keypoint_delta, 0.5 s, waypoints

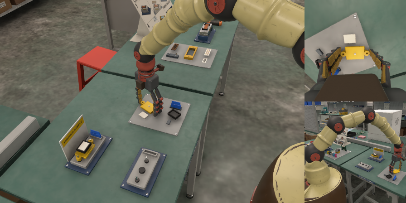R -49 771 823, 0 100 0, -72 0 69, 97. Camera 792, -3 67 74, 100 4 0

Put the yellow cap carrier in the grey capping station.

R500491499494501507508501494
